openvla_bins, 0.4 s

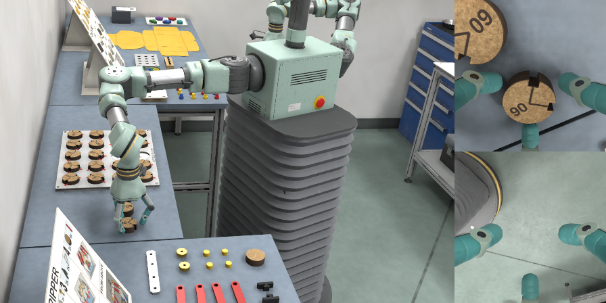R 183 -360 2298, -8 88 47, 67 -30 68, 59, tips 0 -38 147, 33 19 147, -33 19 146. L -274 194 1521, -7 88 47, 98 -3 21, 59, tips 0 37 146, 32 -19 147, -33 -19 147. Base. Camera 932, 8 -88 -47

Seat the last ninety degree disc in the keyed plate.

128 128 128 128 128 128 106 128 128 128 128 128 128 128 128 128 128 128 128 128 128 128 57 128 122 127 121 132 127 136 133 127 128 128 128
